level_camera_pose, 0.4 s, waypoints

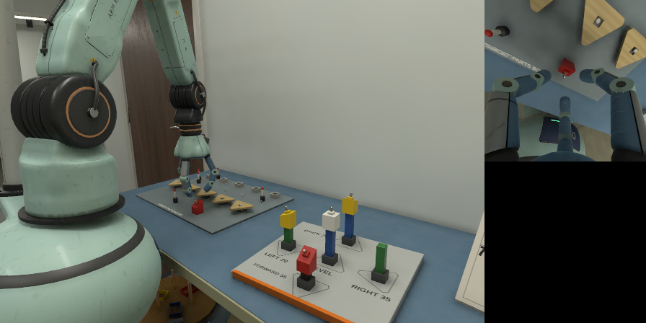R -142 268 831, 0 100 -1, 69 -1 -73, 47, tips 0 -31 146, 27 16 146, -28 16 147. Base. Camera 348, -1 23 97, 100 4 0
R464567458500600499569499427047t500500500i500500500m500500500 B500500500

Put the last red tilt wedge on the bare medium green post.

R465580458500600500568500427047t500499500i501500500m499500500
